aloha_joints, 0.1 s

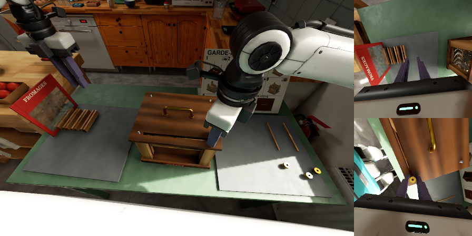R joints 91 30 -80 121 96 -99 -150, 340 -82 210, 0 0 -100, 88 -48 0, 27. L joints 118 57 -117 80 -75 90 19, 506 411 237, 0 0 -100, -1 -100 0, 27. Torso joints 409. Base. Head 6 53. Camera 144 7 550, 60 6 -80, 10 -99 0
[2.057, 1.001, -2.036, 1.397, -1.310, 1.565, 0.328, 0.21, 1.583, 0.517, -1.388, 2.108, 1.677, -1.731, -2.610, 0.21, 0.409, 0.000, 0.000, 0.000, 0.100, 0.919]

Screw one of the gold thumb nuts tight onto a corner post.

[2.057, 1.000, -2.036, 1.396, -1.310, 1.565, 0.328, 0.21, 1.582, 0.520, -1.387, 2.106, 1.677, -1.730, -2.616, 0.12, 0.409, 0.000, 0.000, 0.000, 0.099, 0.919]
